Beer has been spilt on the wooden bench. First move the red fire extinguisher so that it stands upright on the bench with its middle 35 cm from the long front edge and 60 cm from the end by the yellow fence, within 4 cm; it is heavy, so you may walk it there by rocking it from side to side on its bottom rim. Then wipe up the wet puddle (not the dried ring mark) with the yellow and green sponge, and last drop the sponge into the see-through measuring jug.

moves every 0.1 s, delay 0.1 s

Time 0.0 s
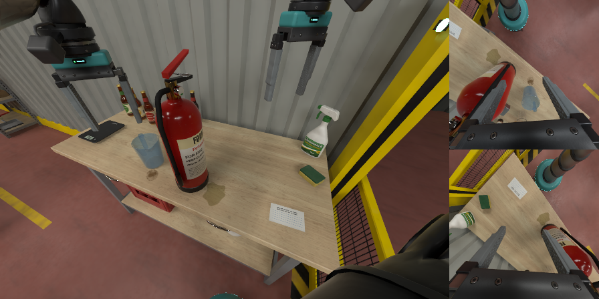C542 R539539339500600500408500462080e584483288 L441552328501600500407501462080e415515270

hold
L498500499
L495500497
L490500494e492494491
L485500490e488491485
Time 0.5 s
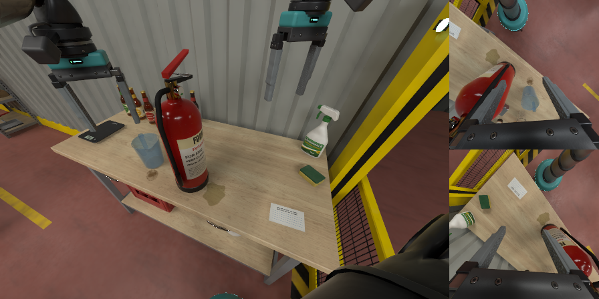C542 R539539339500600500408500462080e584483288 L439552327501600500407501462080e415515269

L479499486e485490481
L473499483e483489477
L469499481e481492474
L467501479e481499475
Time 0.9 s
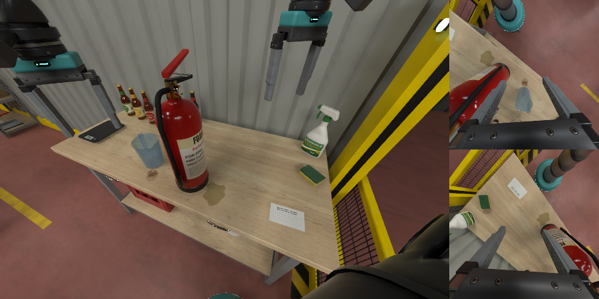C542 R539539339500600500408500462080e584483288 L429552321501600500407501462080e408511261

L465501477
L463500476
L462500476
L461500477
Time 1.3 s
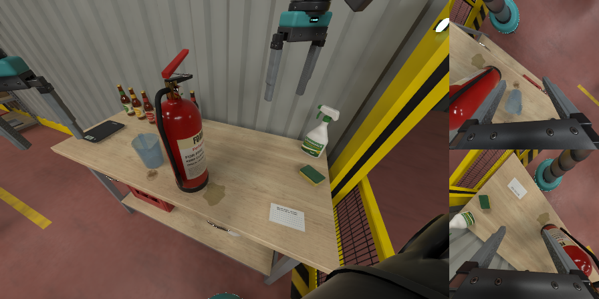C542 R539539339500600500408500462080e584483288 L412552310501600500407501462080e398513246

L462500477
L464501477
L467501478
L469500480
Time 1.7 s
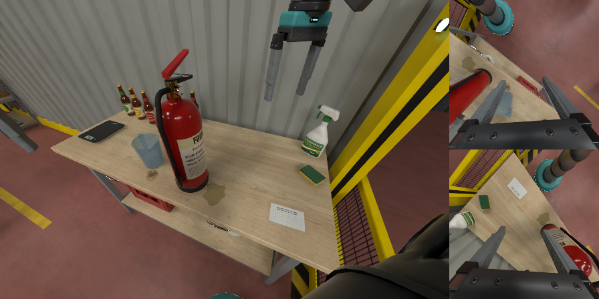C542 R539539339500600500408500462080e584483288 L396552300501600500407501462080e394516236

L473499483
L478500486
L484500489
L489500493
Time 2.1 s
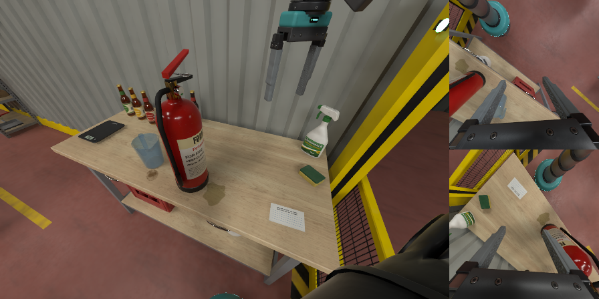C542 R539539339500600500408500462080e584483288 L386552293501600500407501462080e392517230

L494499497
hold
hold
hold
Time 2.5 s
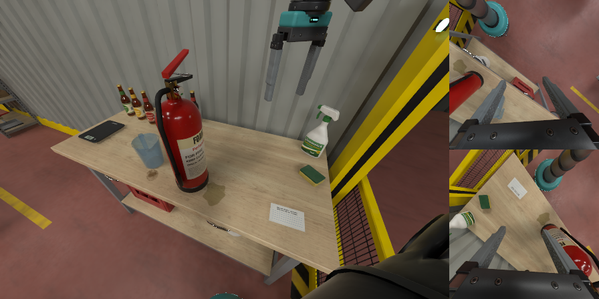C542 R539539339500600500408500462080e584483288 L384552292501600500407501462080e392517229

R501500500
R504501502501501499500
R510503506503503498500
R517505509504505497500
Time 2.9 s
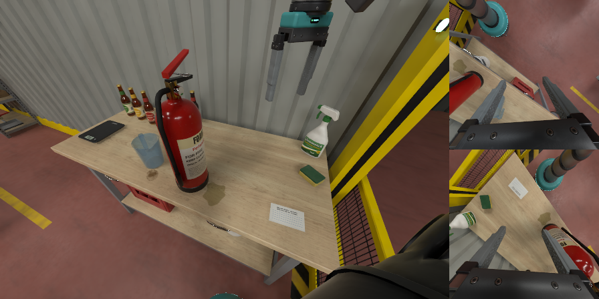C542 R541540340502600502407502464080e584484287 L385552292501600500407501462080e392517229

R523507512506506497500
R529509515507508496500e515510496
R535511517509509494500e516513496
R539513518510510493500e517514495 Le500497498
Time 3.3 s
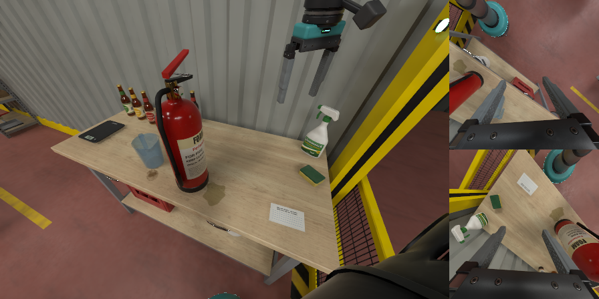C542 R552543346507599510404510473080e588486286 L385552293501600500407501462080e392517230

R542514519511511493500e518515494
R543515520513511493500e519518494
R543517520514510493500e520521494
R542518520514510493500e520523494
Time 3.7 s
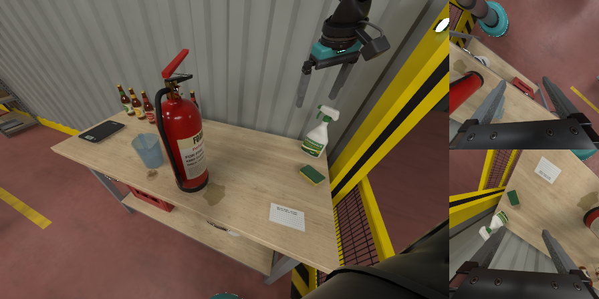C542 R570549354520595525403523491080e596493284 L385552293501600500407501462080e392516229

R538519520515509493500e518526495
R533520520516507494500e517529496
R526519521517505495500e516532497
R518518522518504495500e513532499 L500500500
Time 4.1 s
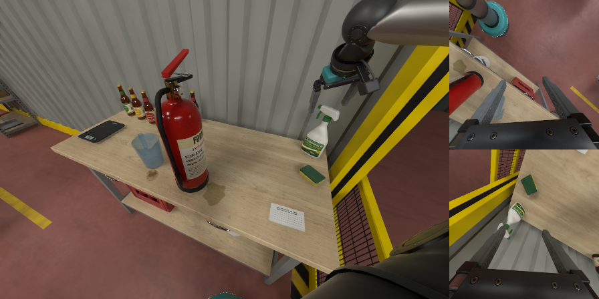C542 R587559364533583545406531511080e606508281 L385552293501600500407501462080e392516229

R508517522519502496500e510534501
R498514522519499498500e508533501
R489511522519497500500e505534503
R480508521520496501500e503534504
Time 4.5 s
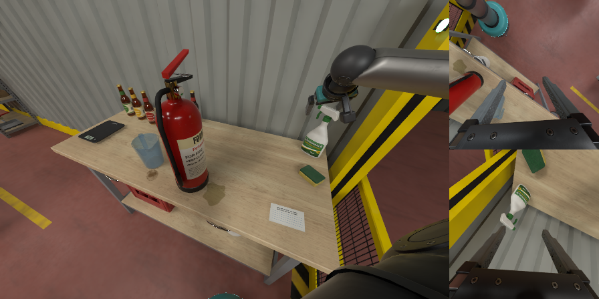C542 R587564372535569564407530519080e609519282 L385552292501600500407501462080e392516229

R472504519520494502500e500531506
R465499517519492503500e498529506
R460496514519491504500e496528507
R457493511518491505500e494526508
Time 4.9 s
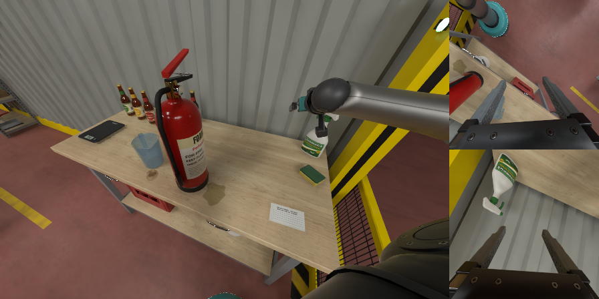C542 R572565380524546586403519517080e609536285 L385552292501600500407501462080e392516229

R455489508517490506500e493522508
R456487504515490506500e492519508
R459487501514491505500e491519508
R464486499512492505500e492515507
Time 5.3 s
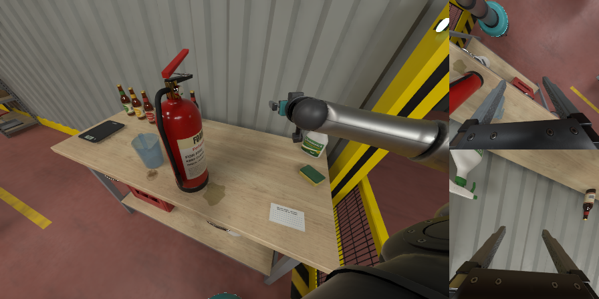C542 R553560382508526596400508506080e605546288 L385552292501600500407501462080e392516229

R468488498510493505500e493510507
R474489497508494504500e494509505
R480491497506495503500e496507503
R488495498504496502500
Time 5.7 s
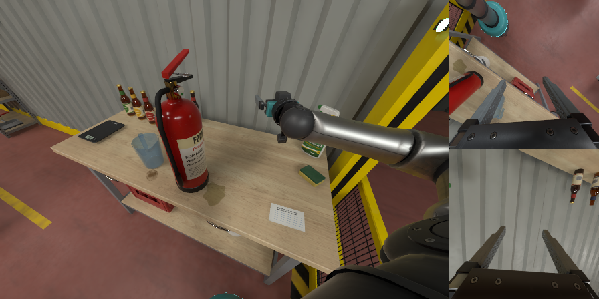C542 R542556381498514599400501498080e603550291 L385552292501600500407501462080e392516229

R495498499
R499499500501500500500
hold
hold
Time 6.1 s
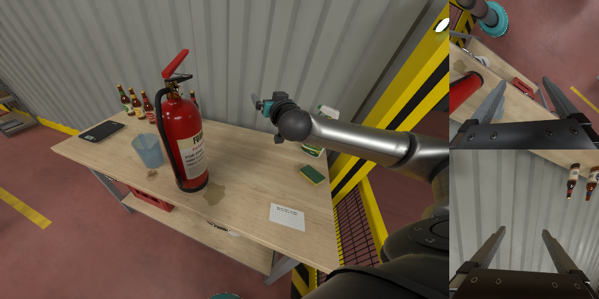C542 R540555381496512599400501496080e602551291 L385552292501600500407501462080e392516229

hold
R499500499
R498499498
R496497497500499500500
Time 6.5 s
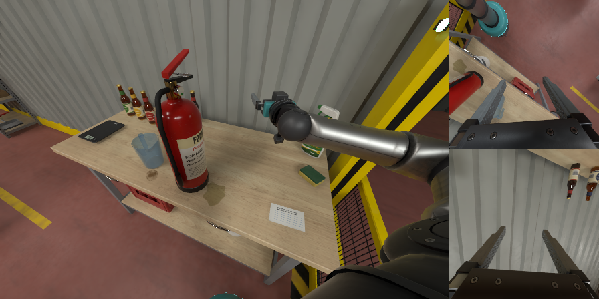C542 R540555380496512599400501496080e602551291 L385552292501600500407501462080e392516229

R494496496
R491495494500499500500
R489494492500498500500
R488493491501498500500
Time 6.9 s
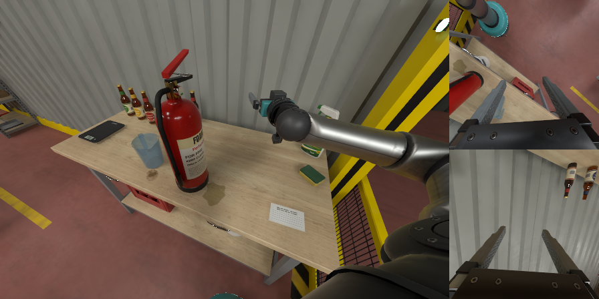C542 R537553378495512599400501495080e602552292 L385552292501600500407501462080e392516229

R486491490501498500500
R484491489500497500500
R482490488501497500500
R481489487501497500500
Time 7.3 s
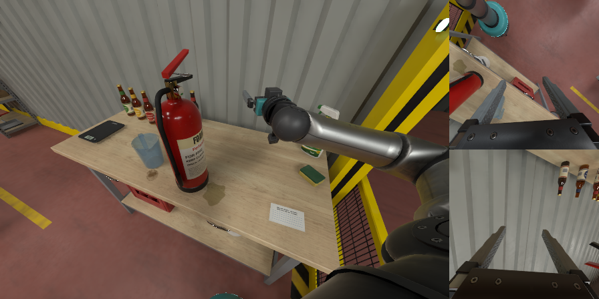C542 R530549373490511599400501490080e599554294 L385552292501600500407501462080e392516229

R479488486501497500500
R478488486500497500500
R477488485500497501500e484507513
R476487484501497501500
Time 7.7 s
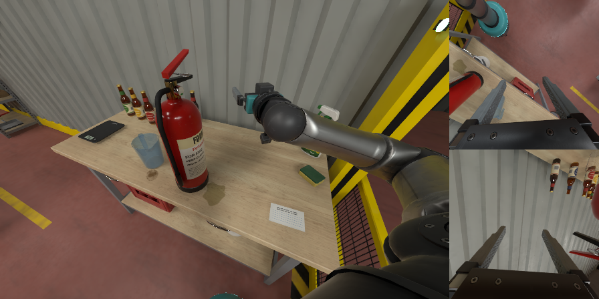C542 R521544367487510599401501486080e594558298 L385552292501600500407501462080e392516229

R475487484501497500500
R473488484501498500500
R472487484501499500500
R471487484
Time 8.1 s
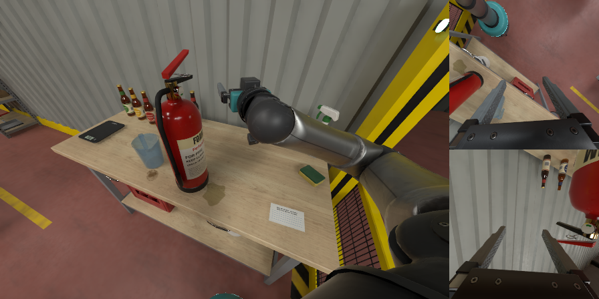C542 R510539360483509598401500483080e583562304 L385552292501600500407501462080e392516229

R471487483501500500500
R471488484501501500500e454500518
R472489486501503500500e453496516
R472491488501504500500e451495512
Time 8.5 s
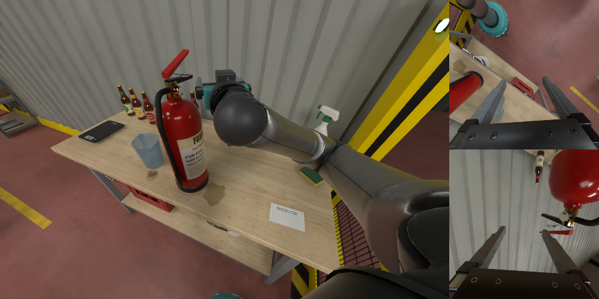C542 R496533352485508599401501485080e559564314 L385552292501600500407501462080e392516229

R471491489501504500500e448502505
R473492490500505500500e440520492
R475494492500506500500e441524483
R477498495500507500500e451515483
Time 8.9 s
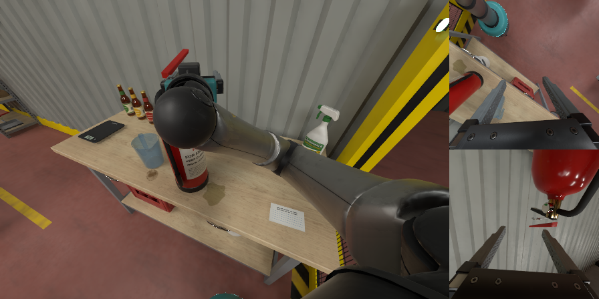C542 R484529348492508599400501492080e535569312 L385552292501600500407501462080e392516229

R478498497501508500500e460506486
R479500499501507500500e466504486
R480500500500507500500e470503486
R483501501500507500500e473503485
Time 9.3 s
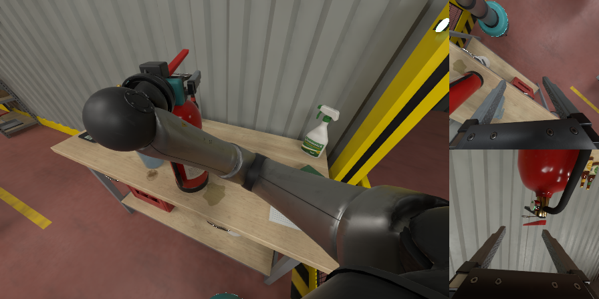C542 R476529347502507600400501502080e522571307 L385552292501600500407501462080e392516229

R484502502500507500500e475503485
R486503502500506500500e477503484
R487502502500506500500e480503485
R489502502501505500500e484501487
